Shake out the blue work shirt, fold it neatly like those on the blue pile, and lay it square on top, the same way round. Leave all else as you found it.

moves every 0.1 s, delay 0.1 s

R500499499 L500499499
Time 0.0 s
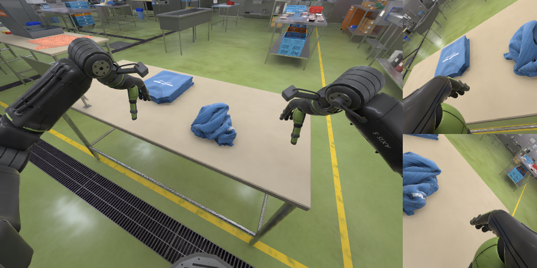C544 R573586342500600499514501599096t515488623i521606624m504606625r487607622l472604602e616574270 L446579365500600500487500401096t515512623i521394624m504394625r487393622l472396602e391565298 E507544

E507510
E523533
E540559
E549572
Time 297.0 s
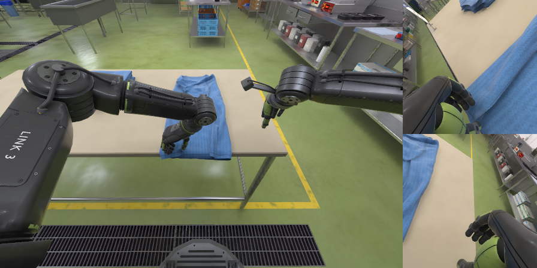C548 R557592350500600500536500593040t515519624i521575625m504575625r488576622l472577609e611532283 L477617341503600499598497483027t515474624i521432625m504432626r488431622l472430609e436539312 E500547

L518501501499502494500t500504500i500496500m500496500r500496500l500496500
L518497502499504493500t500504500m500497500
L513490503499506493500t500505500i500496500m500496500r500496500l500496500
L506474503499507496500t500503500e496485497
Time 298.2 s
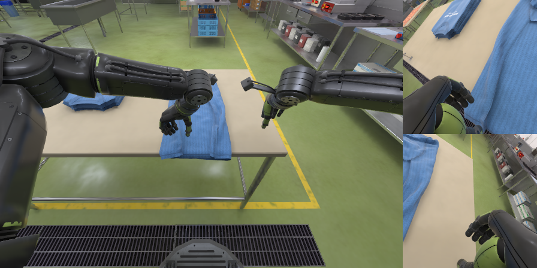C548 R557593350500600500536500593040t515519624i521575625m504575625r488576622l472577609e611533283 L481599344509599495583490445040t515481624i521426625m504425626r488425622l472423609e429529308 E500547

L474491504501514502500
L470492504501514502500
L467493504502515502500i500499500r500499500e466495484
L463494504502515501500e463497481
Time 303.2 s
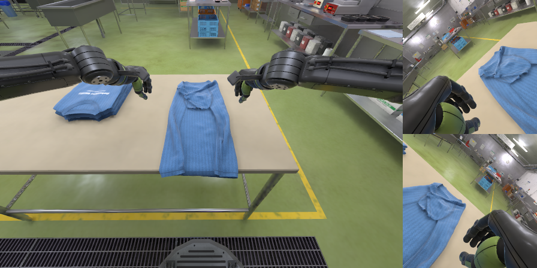C547 R535578366496597526485474595015t515532625i521562626m504562626r488562622l472565609e606530286 L450578372505597525481526405015t515468624i521438625m504438625r488438622l473435609e388530282 E500547

B550508500
B545507500
B537506499
B527505499
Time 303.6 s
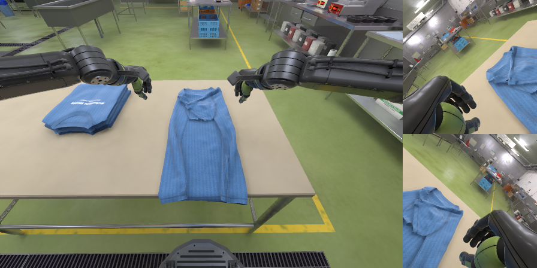C548 R535578365496597525485474595015t515532625i521562626m504562626r488562622l472565609e606530285 L450578371505597525481525405015t515468624i521438625m504438625r488438622l473435609e387530281 E500547

B516503500
hold
hold
hold
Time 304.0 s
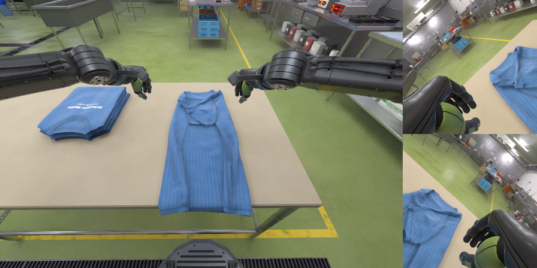C548 R535578364496597526485474595015t515532625i521562626m504562626r488562622l472565609e606530287 L450578371505597525481526405015t515468624i521438625m504438625r488438622l473435609e387530283 E500547

hold
hold
hold
hold
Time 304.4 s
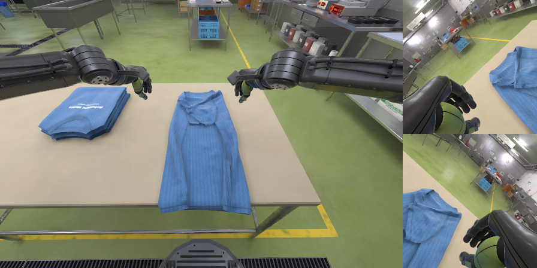C548 R535578366496597526485474595015t515532625i521562626m504562626r488562622l472565609e606530288 L450578372505597525481525405015t515468624i521438625m504438625r488438622l473435609e387530285 E500547

hold
hold
hold
R500500500 L500500500
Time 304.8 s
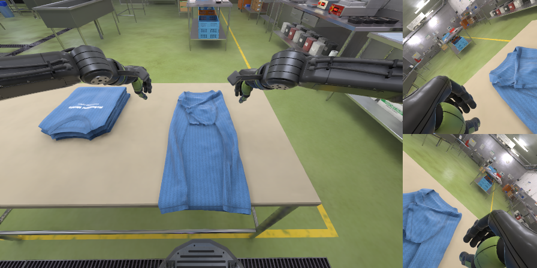C547 R535578365496597526485474595015t515532625i521562626m504562626r488562622l472565609e606530288 L450578372505597525481526405015t515468624i521438625m504438625r488438622l473435609e387530285 E500547

R500505499e499506501 L500505499e501506501
R500512499e500513500 L500512499e501513501
R501519499e500520500 L500519498e500520501
R500524499e500523501 L501523499e500523501
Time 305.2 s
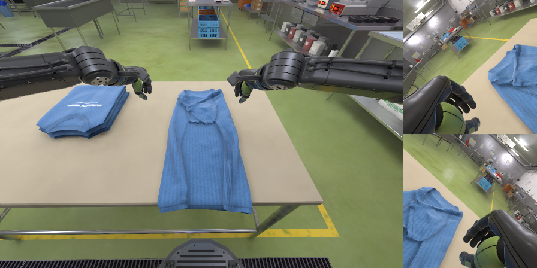C548 R535578366496597526485474595015t515532625i521562626m504562626r488562622l472565609e606529288 L450578372505597525481526405015t515468624i521438625m504438625r488438622l473435609e387529285 E500547

R500525499e500524501 L501524499e500523501
R500521499e500522501 L500521499e501521501
R500518499e500520500 L500519499e500520501
R500517499e500519500 L500517499e500519501
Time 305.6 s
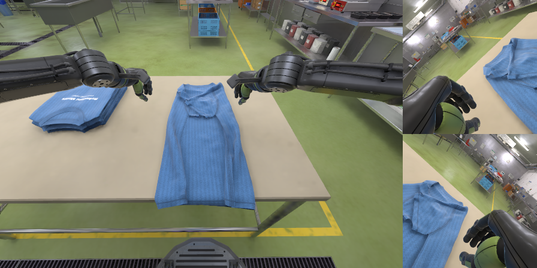C548 R535580366496597526485474595015t515532625i521562626m504562626r488562622l472565609e606530289 L450580372505597525481526405015t515468624i521438625m504438625r488438622l473435609e387530285 E500547

R501517499e500518500 L500516499e501519501
R501517499e500518500 L500517499e501519500
R500516499e500519500 L500516499e501519500
R500510499e499515499 L501510499e501515500
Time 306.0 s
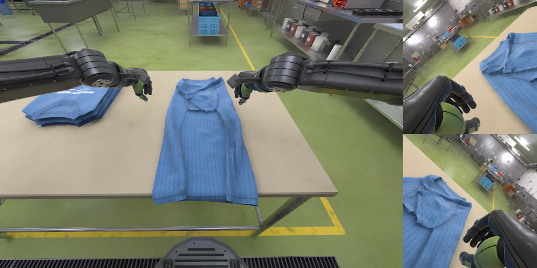C547 R535580366496597526485474595015t515532625i521562626m504562626r488562622l472565609e606530289 L450580372505597525481525405015t515468624i521438625m504438625r488438622l473435609e387530285 E500547

hold
R500499499 L500499499
hold
hold
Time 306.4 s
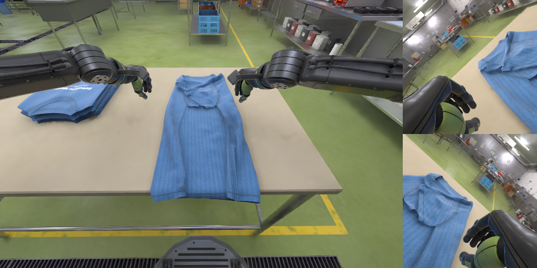C547 R535577366496597526485474595015t515532625i521562626m504562626r488562622l472565609e606530288 L450578372505597525481526405015t515468624i521438625m504438625r488438622l473435609e387530285 E500547

hold
R500500506501499500500i500499500l500499500 L504500506501501500500i500501500
R499500514501498500500t500502500i500498500m500499500r500498500l501498500 L509500514503501499500t500499500r500502500l500502500
R498500521501497501500m500498500 L514500523505502499500t501495499i500503500m500501500
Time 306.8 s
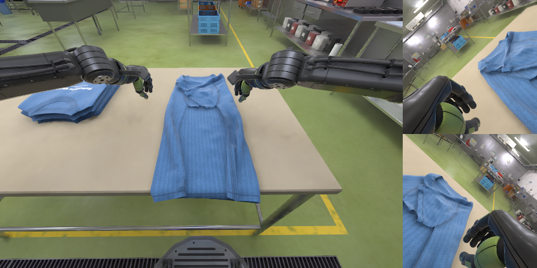C547 R535578368496596526484473595015t515532625i521562626m504562626r488562622l472565609e605530289 L451578374505596526481527406015t515468624i521438625m504438625r488438622l473435609e388530286 E500547

R497501526502496501500m500499500r500498500l500497500 L517501528507503499500t500497500m500503500r500503500l500503500
R496502526503496501500t501506499i500496499m500498499 L518502528508503498500t500495499i500503499m500502500
R495503524503496501500t500501500i500499500r500498500l500497500 L517503526508502498500t500499501i500502500m500503500r500502500l500502500e516508517
R495504521503496501500t500505498i500497499m500498499 L516504524507502498500t500496499i500503499m500501499e516509516
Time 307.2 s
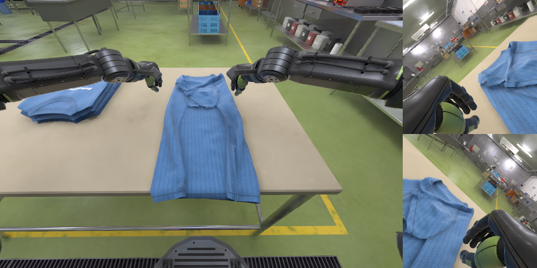C548 R533579379493596529479471593008t515536624i521559625m504560625r488560622l472561609e602533293 L458579386508593535478536409008t515464624i521442625m504440625r488441622l473439609e394533293 E500547

R494505518503496500500t500501500i500498500m500497500r500497500l500498500 L516505522507503498500t500499500i500502500m500503500r500502500l500502500e515512515
R493506515503497500500t500504499i500497499m500499500 L516507521508503498500t500495498i500502499e514515514
R493507513503497501500t500500501i500499500m500497500l500499500 L515507519508502498500t500501501i500501501m500502501r500502500l500502500
R493510510502497501500t500503499i500498499m500499500 L515509516505501498500t500497500i500501500m500500499
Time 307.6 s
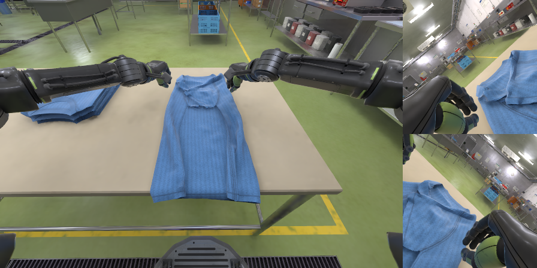C548 R530582387491594532474467591003t515539623i521556625m504558625r488557622l472559609e597535297 L466582397513589544476546415002t515460623i521444624m504443625r488443622l473441609e401538299 E500547

R492514507t500497501i500501501m500501501 L515513515503501499500t500502501i500500501m500501500
R491521506t500505499i500498500m500499500e490510508 L514519514
R490526505t500497501i500502501m501500500e489514509 L513523512
R491525502t500504499i500498499m500498499e491513507 L511521509
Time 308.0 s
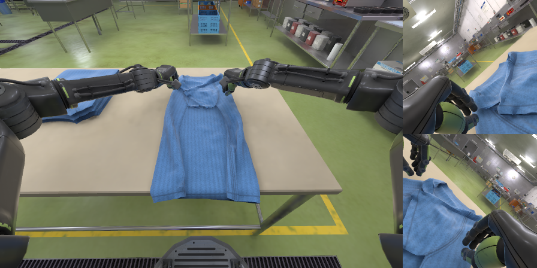C548 R527590391490594532472466590001t515540624i521555625m504557625r488557622l472559609e594540300 L472590404514587547475549417003t515462624i521444626m504444625r488444622l473442609e408545304 E500547

R493518500t500497501i500501500m500499500e494513505 L508516505
R497508499e497509503 L504508501
R499502499i500501501e498501501 L500501499501500500500
Rt500497501e499499500 L500499499
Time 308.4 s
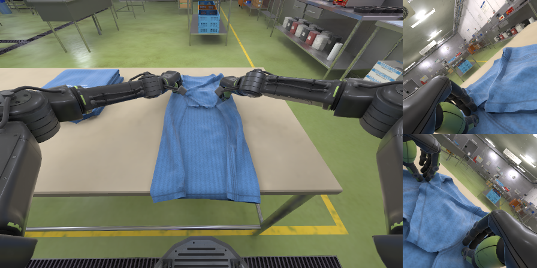C548 R524597392490594533472466590001t515540624i521556625m504556625r488557622l472559609e591544302 L475596406514587548475550417003t515462624i521444626m504444625r488444622l473442609e412550307 E500547

hold
Rt500497501
Rt500496501 Le499508500
Le498518499
